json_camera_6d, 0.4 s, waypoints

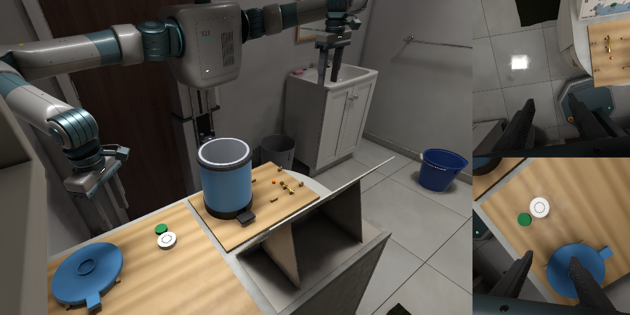R -322 152 669, 5 82 57, -19 57 -80, 66. L 343 -290 950, 5 83 55, -84 33 -42, 60. Base. Camera 655, -5 -83 -56
{"right": {"position": [-0.322, 0.152, 0.669], "rotation": [0.980, 0.069, -0.188, -0.193, 0.570, -0.798], "gripper": 0.066}, "left": {"position": [0.343, -0.290, 0.950], "rotation": [0.534, 0.444, -0.719, -0.844, 0.329, -0.423], "gripper": 0.060}, "base": [0.000, 0.000, 0.000]}

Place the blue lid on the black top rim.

{"right": {"position": [-0.413, 0.255, 0.661], "rotation": [0.976, 0.080, -0.204, -0.213, 0.559, -0.801], "gripper": 0.066}, "left": {"position": [0.343, -0.290, 0.950], "rotation": [0.534, 0.444, -0.719, -0.844, 0.330, -0.423], "gripper": 0.060}, "base": [0.000, 0.000, 0.000]}
